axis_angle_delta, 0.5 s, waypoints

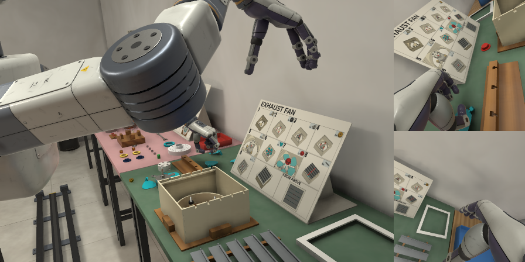R 622 -123 1260, 0 0 -100, 100 0 0, 96, tips 15 -12 123, 21 106 124, 4 106 125, -13 107 122, -28 104 102. L 577 463 866, 11 -11 -99, -75 65 -15, 13, tips 18 -27 106, 17 -67 108, 7 -43 74, -10 -40 66, -21 -40 59. Base. Camera 353 -762 1346, 14 95 -29, 98 -17 -8

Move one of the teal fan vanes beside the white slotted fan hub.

right position: 0.0 0.0 0.0; thumb: 0.0 0.0 0.0
left position: 0.3 0.3 -5.9; rotation: 0.74 0.25 0.63 0.8; gripper: 1.3; thumb: 0.0 0.0 0.0; index: 0.0 0.0 0.0; middle: 0.0 -0.1 -0.1; ring: 0.0 0.0 0.1; little: -0.1 0.0 -0.1
base: 0.0 0.0 0.0
